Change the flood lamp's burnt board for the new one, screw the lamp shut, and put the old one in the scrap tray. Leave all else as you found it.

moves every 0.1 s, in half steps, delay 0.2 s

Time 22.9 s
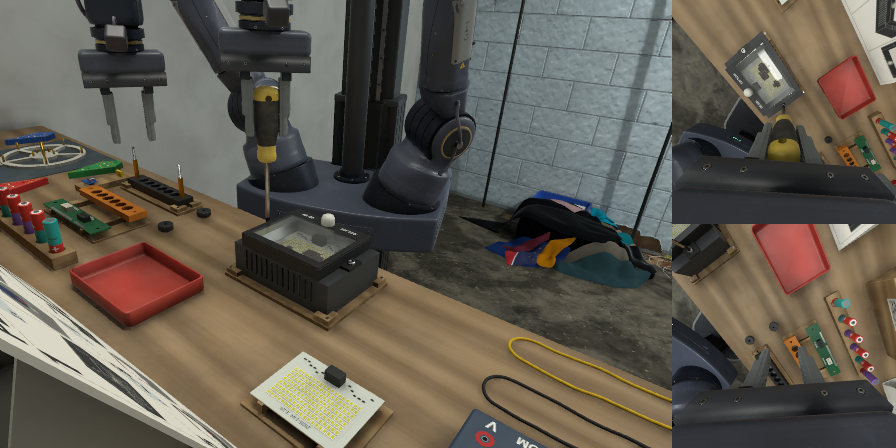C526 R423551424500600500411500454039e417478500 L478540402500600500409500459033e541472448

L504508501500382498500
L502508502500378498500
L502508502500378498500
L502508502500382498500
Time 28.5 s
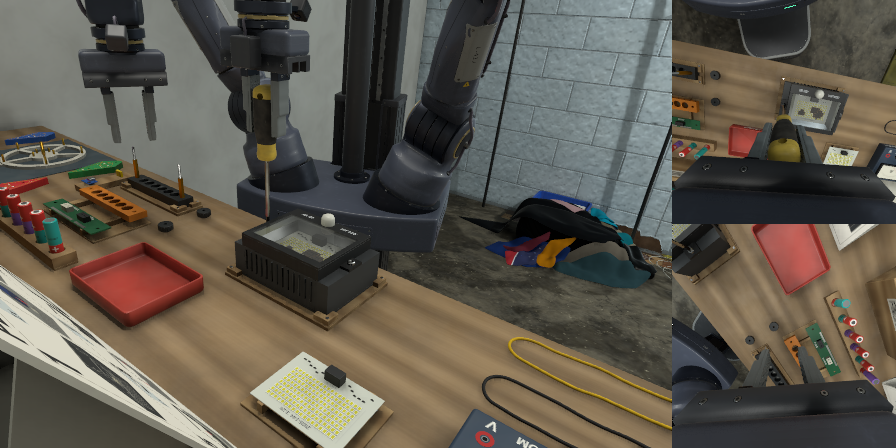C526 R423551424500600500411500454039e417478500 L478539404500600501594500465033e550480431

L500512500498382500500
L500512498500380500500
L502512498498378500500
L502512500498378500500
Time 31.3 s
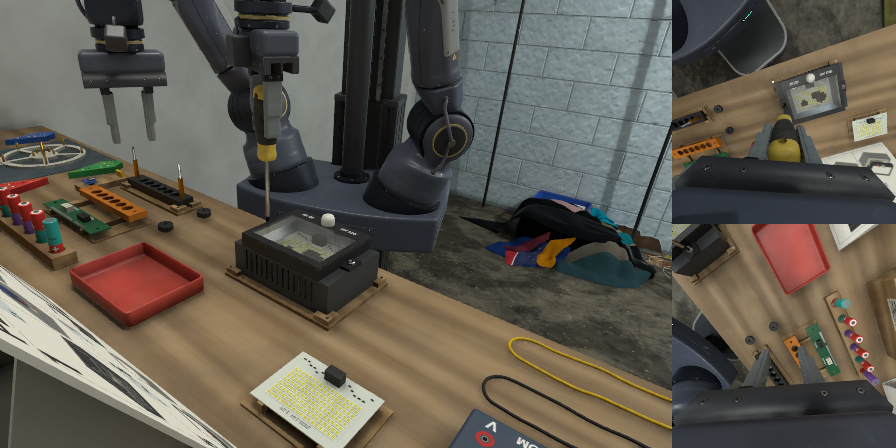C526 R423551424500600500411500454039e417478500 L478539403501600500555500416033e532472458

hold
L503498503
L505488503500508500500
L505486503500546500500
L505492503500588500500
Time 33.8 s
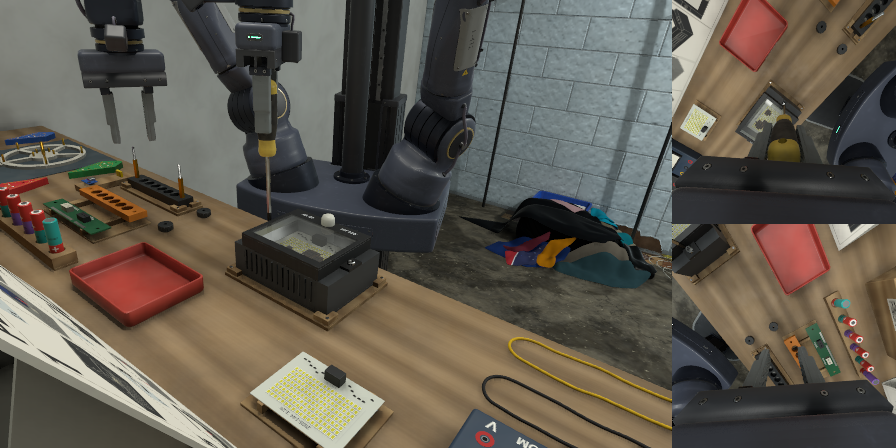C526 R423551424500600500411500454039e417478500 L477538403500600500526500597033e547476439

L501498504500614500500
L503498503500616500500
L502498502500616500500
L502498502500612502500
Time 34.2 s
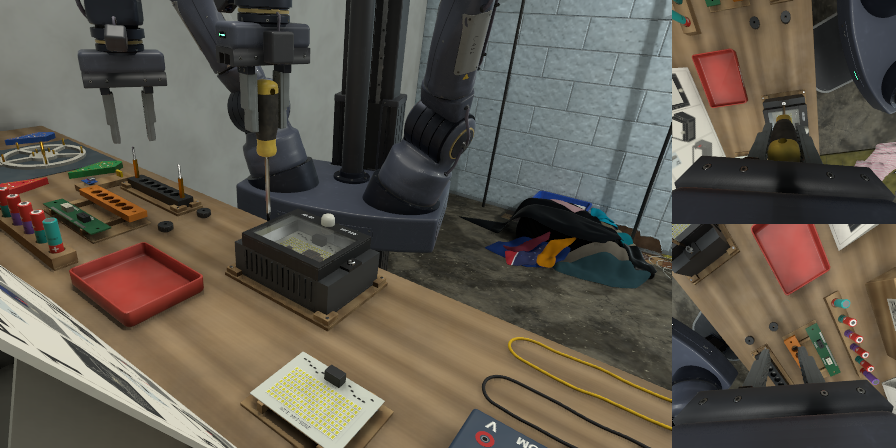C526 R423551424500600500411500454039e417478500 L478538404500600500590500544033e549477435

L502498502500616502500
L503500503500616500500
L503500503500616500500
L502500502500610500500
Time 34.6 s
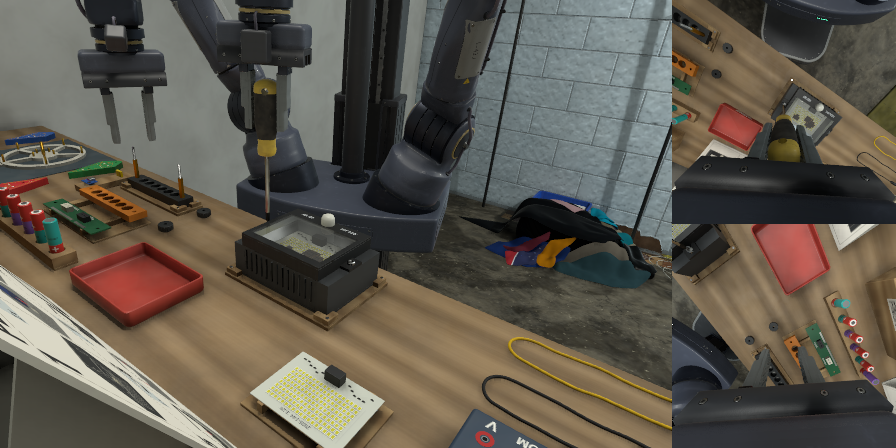C526 R423551424500600500411500454039e417478500 L478538403500600500593501463033e551480431

L502500502500578500500
L502502502500544500500
L502510502500520500500
L502514502500498500500
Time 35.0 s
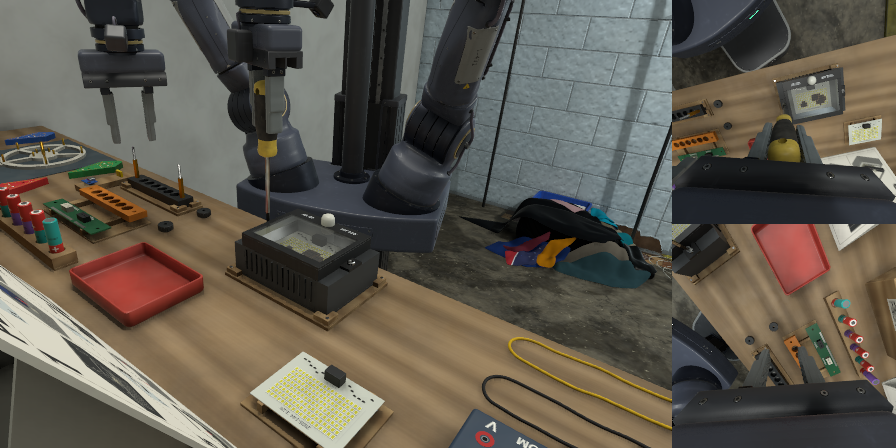C526 R423551424500600500411500454039e417478500 L478538403500600500549500413033e552482428

L500512502500452500500
L500508502500408500500
L500508502502386500500
L500508500500380500500
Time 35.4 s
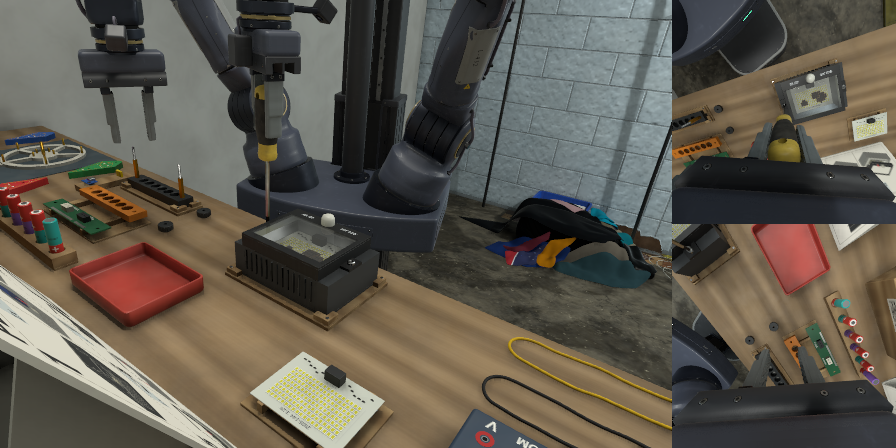C526 R423551424500600500411500454039e417478500 L478539403500600500564500423033e552481429

L500508500500380500500
L502508500500380500500
L502508500500378500500
L502508500500378500500
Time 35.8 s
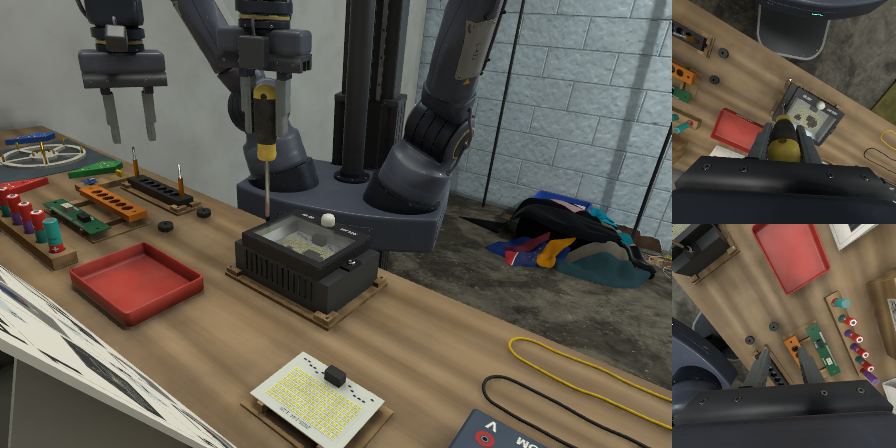C526 R423551424500600500411500454039e417478500 L478539404500600501600500497033e550478433

L502508500500378498500
L502508500500380498500
L504508499500380498500
L504508499500380498500
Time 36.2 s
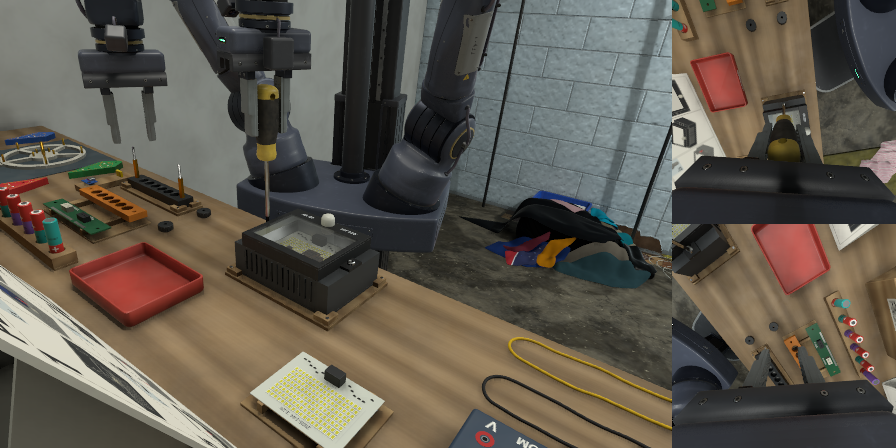C526 R423551424500600500411500454039e417478500 L477539403499600501566500575033e548476437

L504508501500380498500
L506508501500380498500
L506508501500380498500
L506508501500380498500
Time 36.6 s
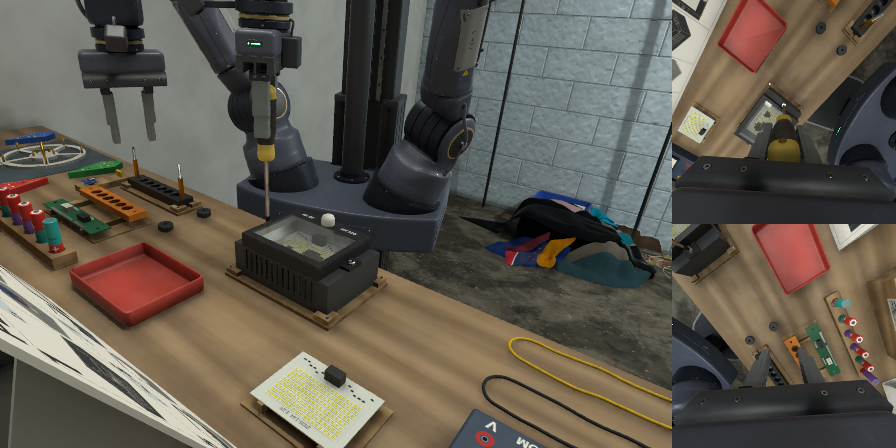C526 R423551424500600500411500454039e417478500 L477539403499600500485500599033e546475441

L506508501501380496500
L506508501502378498500
L506508501502378498500
L505508503502378498500e478494523
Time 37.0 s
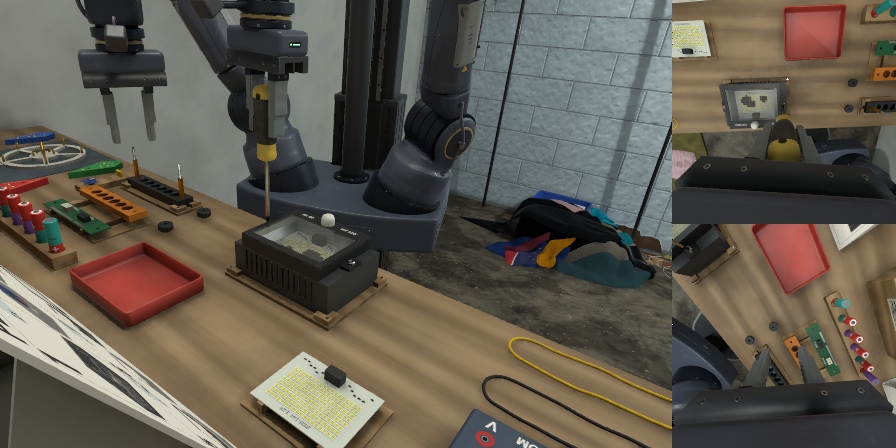C526 R423551424500600500411500454039e417478500 L477539403499600500415499553033e544473445

L505508503501380496500
L505508503501380496500
L505508503502380498500
L505508503502380498500
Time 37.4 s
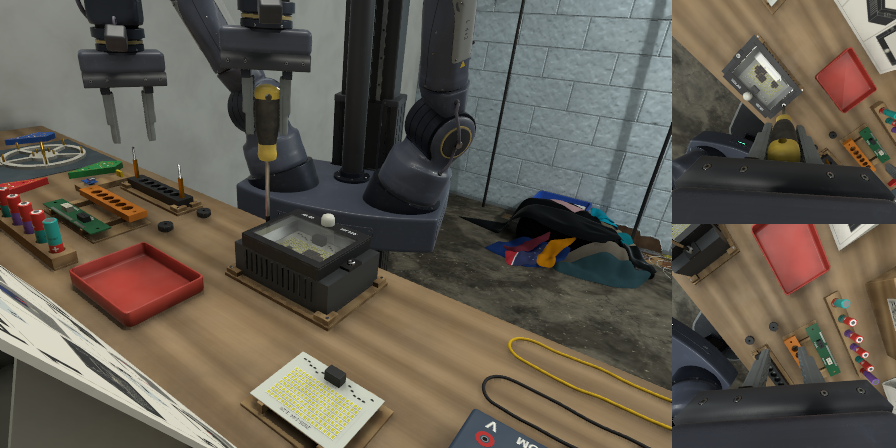C526 R423551424500600500411500454039e417478500 L478539402499600499405499469033e541472450

L503508503502380498500
L503508503502382498500
L503508503502382500500
L503508503502384500500
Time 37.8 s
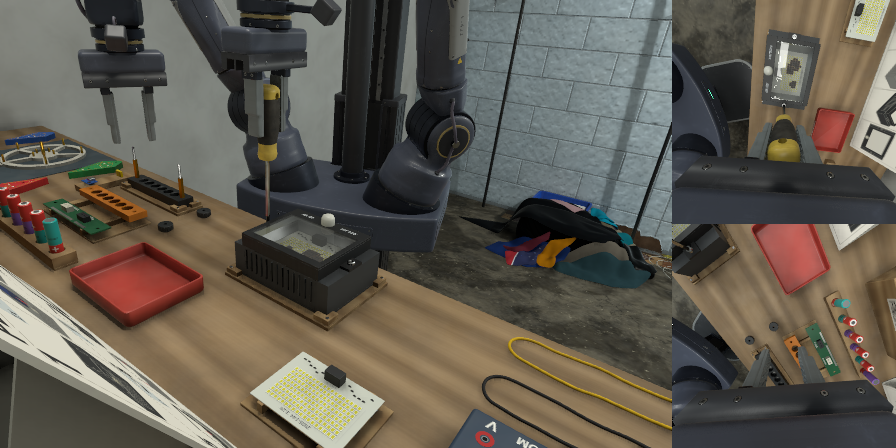C526 R423551424500600500411500454039e417478500 L478539403500600500463500407033e537471454

L501508504500400498500
L501508504500420498500
L503508503500440500500
L502508502502462500500e485502514
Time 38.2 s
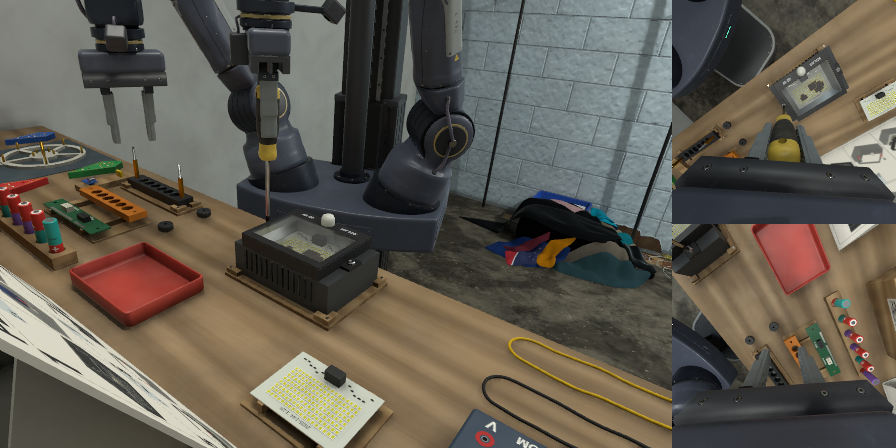C526 R423551424500600500411500454039e417478500 L478539403500600500537500407033e534471458

L502508502502480500500e484502512
hold
L503508503500496500500
hold
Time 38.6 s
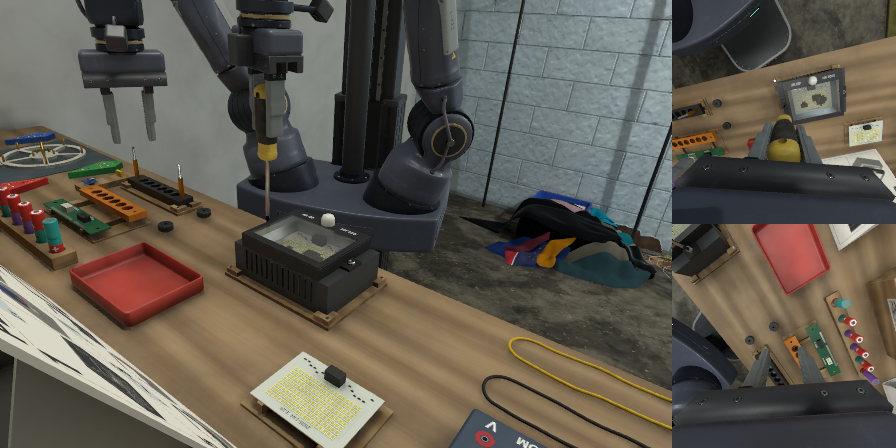C526 R423551424500600500411500454039e417478500 L478539403500600500558500419033e532471460

L502508502
L502506502
L502498502
L502488502500508500500
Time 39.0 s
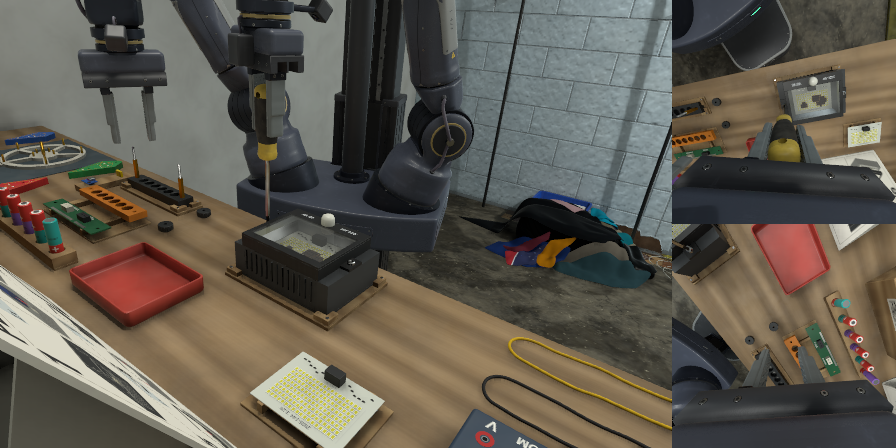C526 R423551424500600500411500454039e417478500 L478539403500600500559500419033e532471460

L503486503500546500500
L503490503500588500500
L504496499500610500500
L504498499500616500500
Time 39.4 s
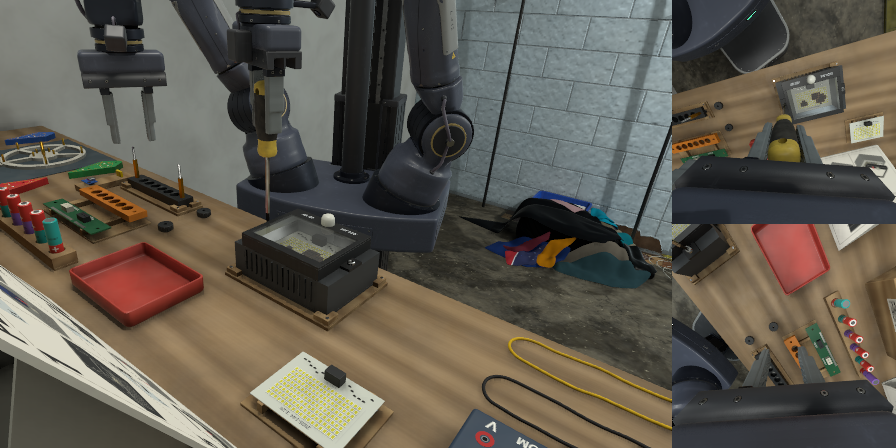C526 R423551424500600500411500454039e417478500 L478538403500600500539500408033e534471458

L502498500500614502500
L502498502500616502500
L502500500500614500500
L502500500500614500500
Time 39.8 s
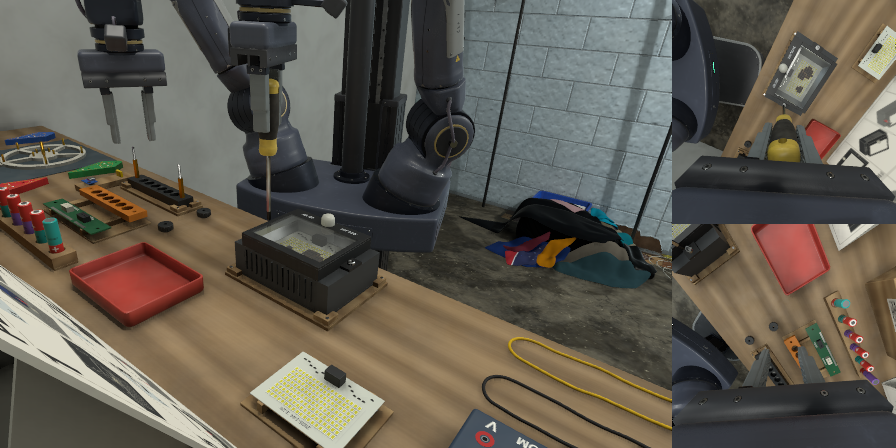C526 R423551424500600500411500454039e417478500 L478537403500600500457500410033e538471453

L502498502500614500500
L502498502500614500500
L502498502500616500500
L500498500500614500500
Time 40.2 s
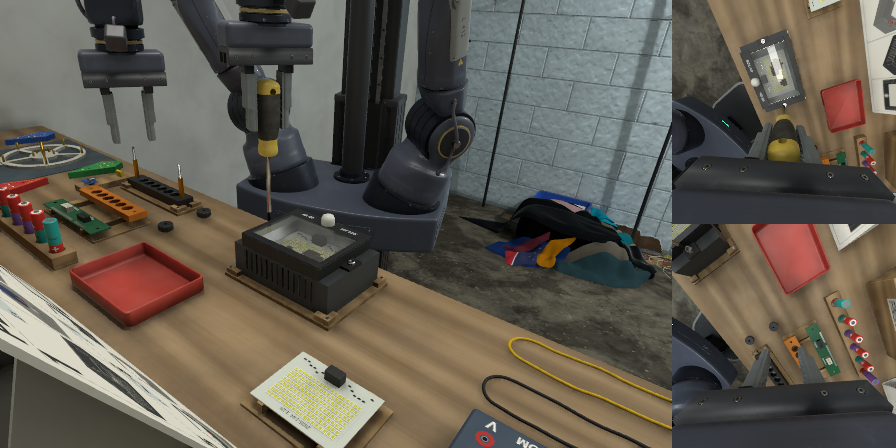C526 R423551424500600500411500454039e417478500 L478537402500600500404500472033e541472449

L500498500500612500500
L500500502500616500500
L500500502500614500500
L502498502500614500500
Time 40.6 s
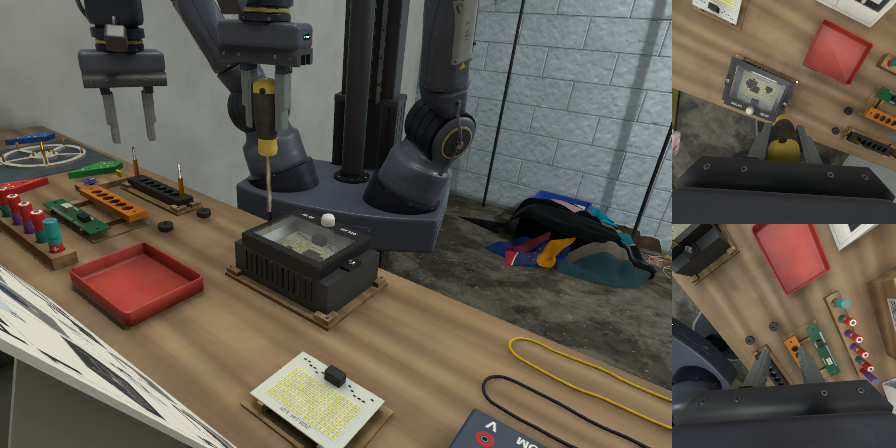C526 R423551424500600500411500454039e417478500 L477537402500600500415501552033e543473445

L502498502500614500500
L500498502500614500500
L500498502500616500500
L500498502500616500500
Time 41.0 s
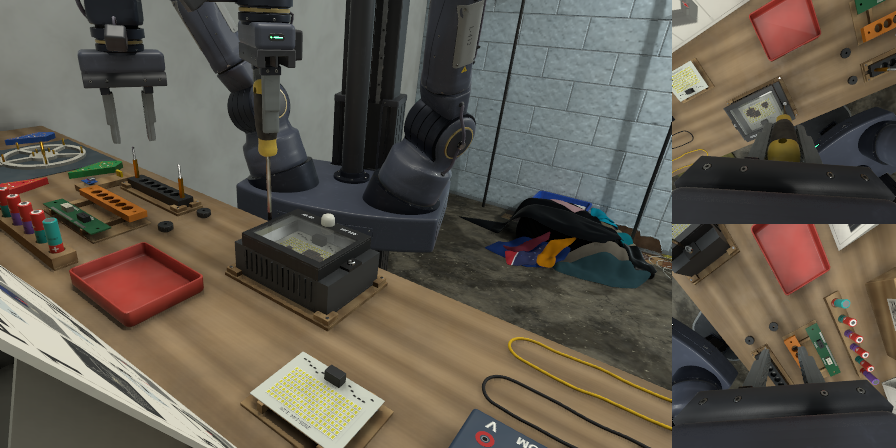C526 R423551424500600500411500454039e417478500 L477538403500600500482500598033e546474442

L502500502500616500500
L503500503500612500500
L501500504500614502500
L500498502500614502500
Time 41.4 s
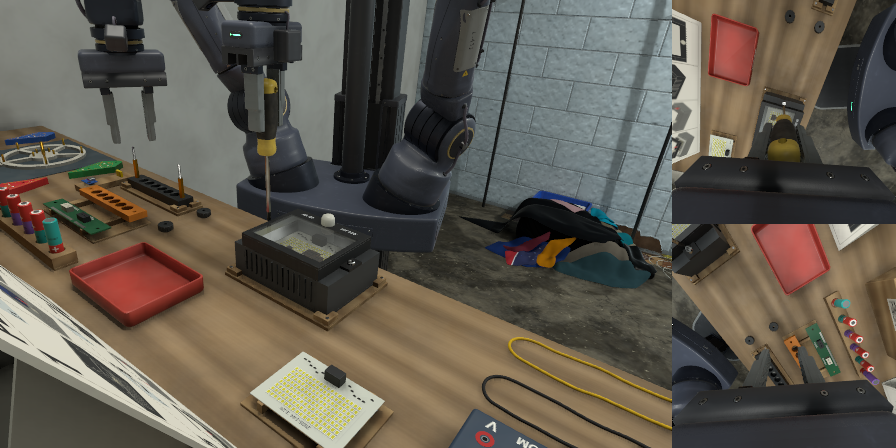C526 R423551424500600500411500454039e417478500 L477538403500600500562500578033e548476438

L502498502500616500500
L503498503500614500500
L503498503500616500500
L502498502500616500500
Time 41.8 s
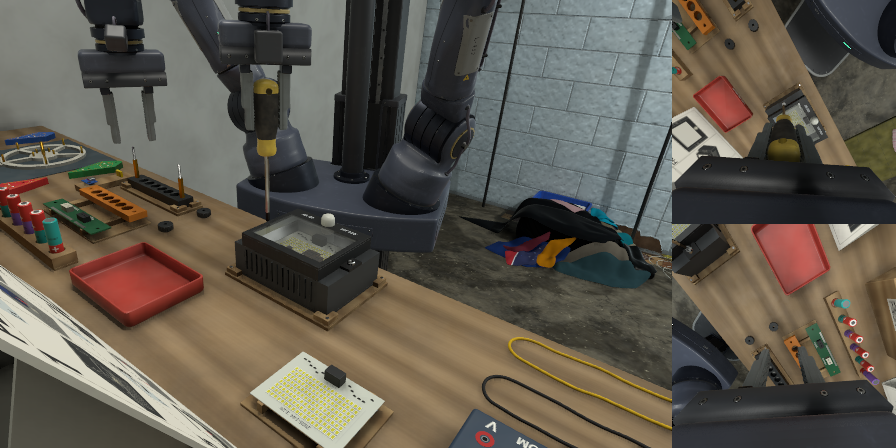C526 R423551424500600500411500454039e417478500 L478538403500600500600500506033e550478434

L502498502500614500500
L502500502500610500500
L502502502500580502500e505506493
L502504502500546502500
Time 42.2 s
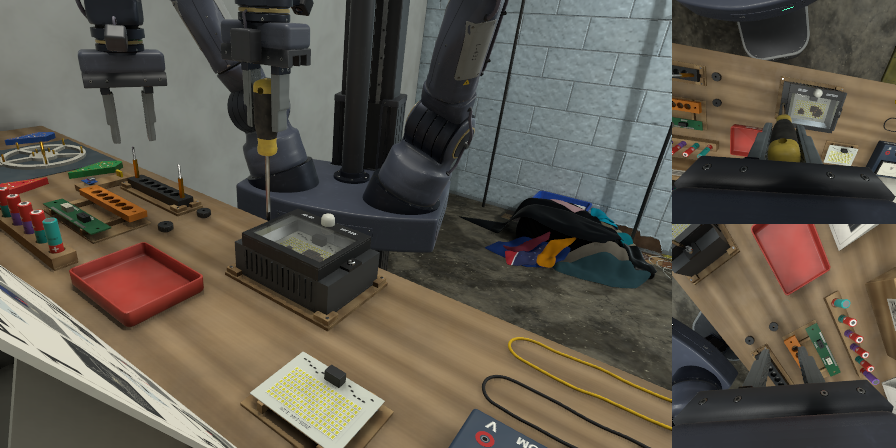C526 R423551424500600500411500454039e417478500 L478538403500600500571500430033e551480430

L503508503500520500500
L501512504500498500500
L500510502500452500500
L500510502502408500500
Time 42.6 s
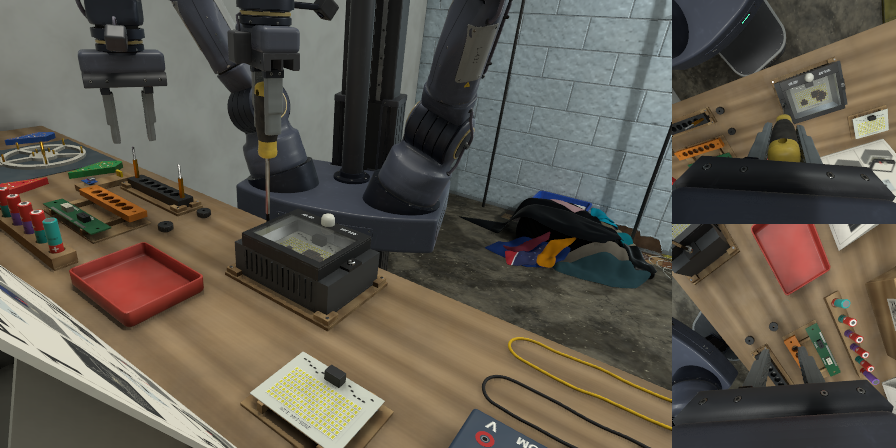C526 R423551424500600500411500454039e417478500 L478539403500600500547500412033e552480430

L500508502502386500500
L500508502500378500500
L500508502500380500500
L500508500500382500500
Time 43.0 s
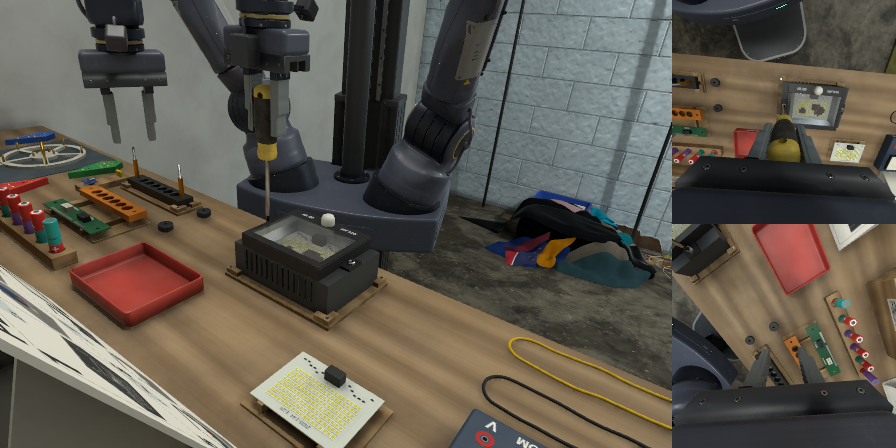C526 R423551424500600500411500454039e417478500 L478539404500600500591501459033e550478433

L502508500500378500500
L502508500500376500500
L502508500500380500500
L502508500500380498500
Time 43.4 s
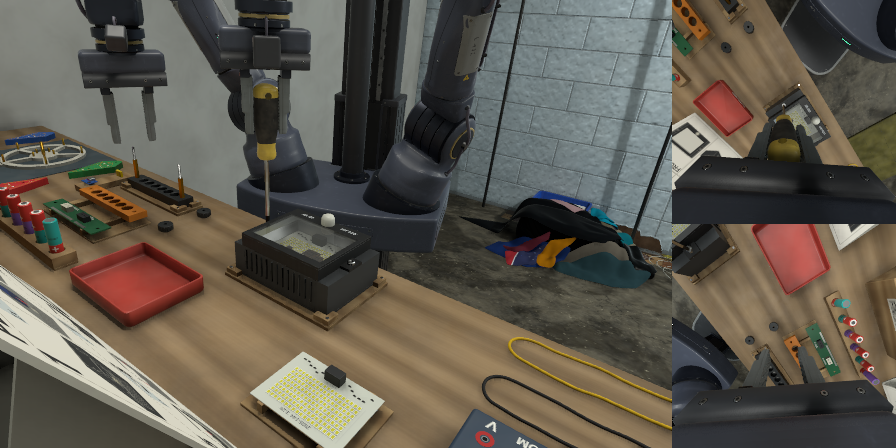C526 R423551424500600500411500454039e417478500 L477539404499600500591501542033e548476437

L504508499500380498500
L504508499500378498500
L506508499500378498500
L504508499500380498500
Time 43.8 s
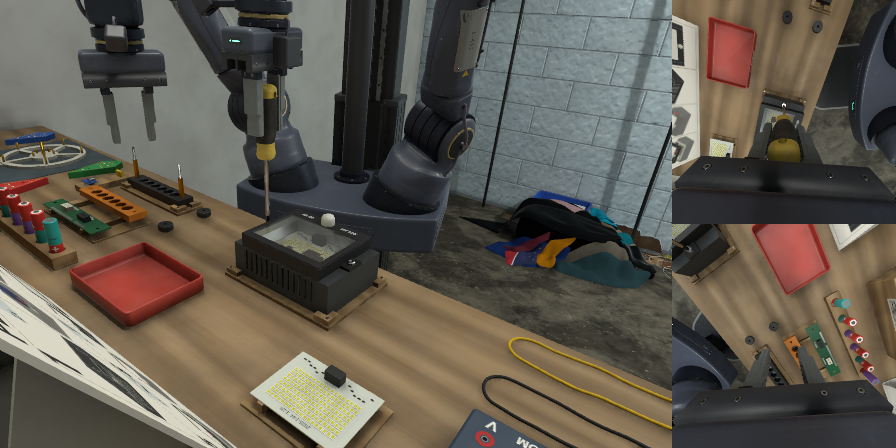C526 R423551424500600500411500454039e417478500 L477539403499600500526500597033e546475441

L506508499500380498500
L506508501500380498500
L506508501500378498500
L504508501502380498500
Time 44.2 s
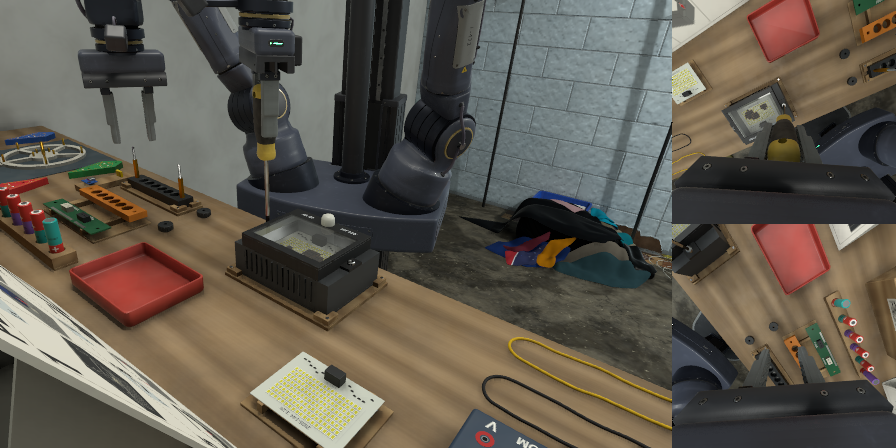C526 R423551424500600500411500454039e417478500 L477539403499600500443499582033e544474445

L504508501502380498500
L505508503502380498500
L505508503502380498500
L505506503502378498500
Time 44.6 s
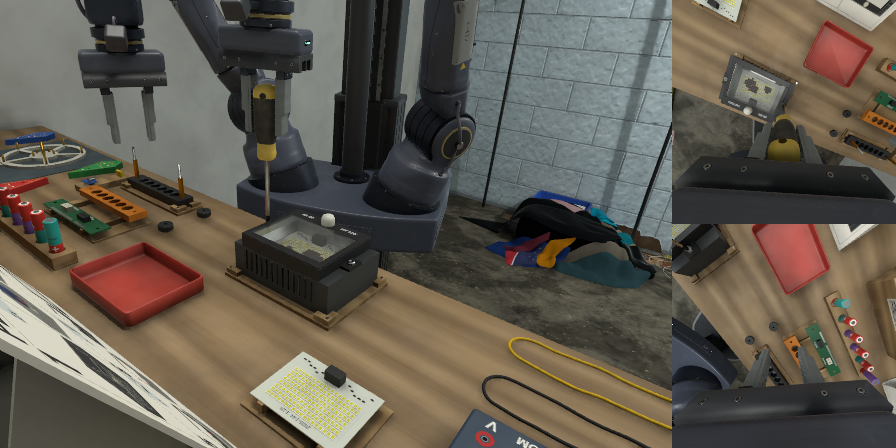C526 R423551424500600500411500454039e417478500 L477539402499600500401499510033e542473448

L505506503502378498500
L503506503502380498500
L503506503502378498500
L503506505502380498500e475498526
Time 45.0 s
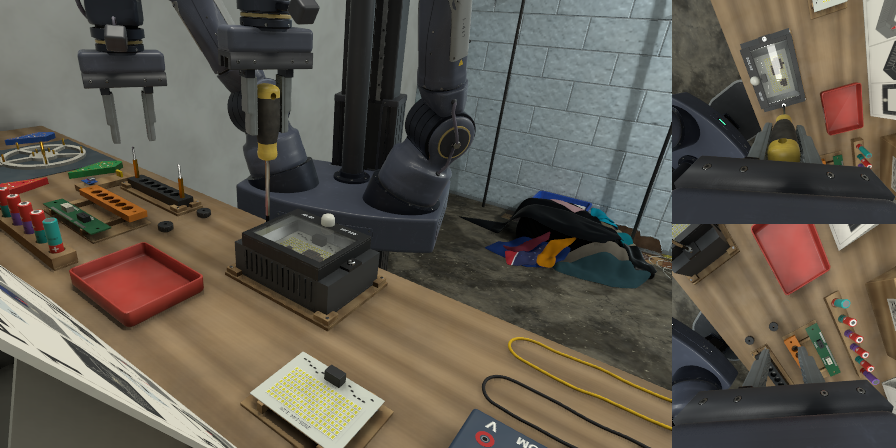C526 R423551424500600500411500454039e417478500 L478539402500600500428500430033e539472452

L503506505500378500500
L501508504500382500500
L500506502502398500500
L500506502502418500500
